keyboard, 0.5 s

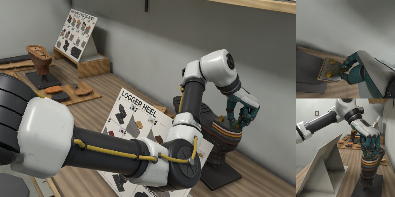R 292 420 712, 0 100 0, 97 0 23, 10, tips 16 34 125, 24 59 125, 6 58 124, -10 40 60, -21 40 54. Base. Camera 658, 2 44 90, 100 -4 0

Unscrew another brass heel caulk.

> a1 q50 x10 thumb -1 0 1 ring 0 2 -3 little -1 2 -3
